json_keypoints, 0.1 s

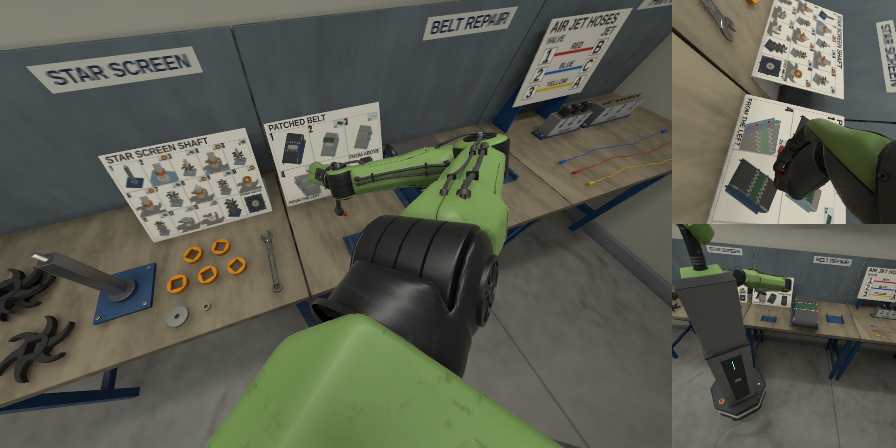R 420 -504 156, 14 -75 -65, 97 22 -5, 3, tips 15 37 124, 24 54 125, 7 58 125, -10 43 56. Base. Head -56 56. Camera 90 -59 697, 31 -46 -83, -83 -56 0
{"arm": {"points": [402.9, -413.8, 233.7, 408.1, -506.3, 156.6, 431.0, -501.1, 155.4], "thumb": [15.5, 37.4, 123.5], "index": [24.1, 54.1, 125.4], "middle": [7.0, 57.6, 124.6], "ring": [-10.1, 42.8, 55.5]}, "base": [0.0, 0.0, 0.000], "head": [-0.978, 0.981]}

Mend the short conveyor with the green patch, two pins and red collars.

{"arm": {"points": [394.9, -428.9, 216.1, 390.3, -528.4, 148.5, 409.8, -525.2, 145.4], "thumb": [15.8, 51.8, 118.4], "index": [22.7, 49.2, 123.7], "middle": [5.9, 47.3, 118.7], "ring": [-10.0, 41.9, 56.2]}}
